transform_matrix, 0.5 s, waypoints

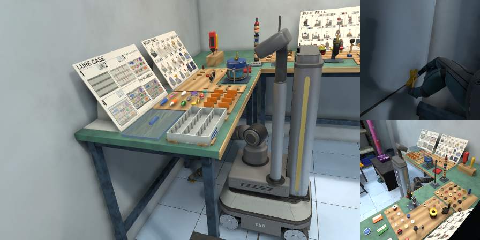R 537 -158 15, 37 -56 -74, 83 55 0, 28, tips 13 12 105, 13 67 105, 5 37 62. Base. Camera -116 1249 1223, 40 -82 -42, -91 -39 -11
matrix: -0.412 0.833 0.369 0.537 0.620 0.553 -0.556 -0.158 -0.668 0.000 -0.744 0.015; gripper: 0.028; thumb: 0.013 0.012 0.105; index: 0.013 0.067 0.105; middle: 0.005 0.037 0.062
base: 0.000 0.000 0.000

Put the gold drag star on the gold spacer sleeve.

matrix: -0.412 0.833 0.369 0.537 0.620 0.553 -0.556 -0.158 -0.668 0.000 -0.744 0.010; gripper: 0.027; thumb: 0.012 0.012 0.105; index: 0.013 0.066 0.105; middle: 0.005 0.036 0.062
